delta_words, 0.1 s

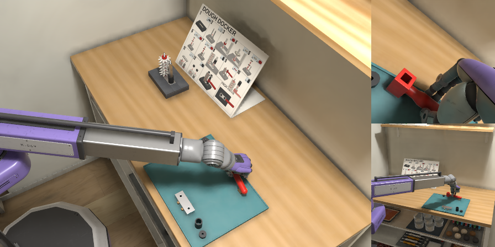R 183 1130 688, 0 100 0, 93 0 36, 17, tips 15 30 122, 24 62 123, 7 61 123, -8 28 65, -16 31 56. Base. Camera 1172, 0 78 63, 100 0 0

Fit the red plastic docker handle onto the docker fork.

R up 10 away 1 close 15t502516495i499493498m499492497r500500498l501500501
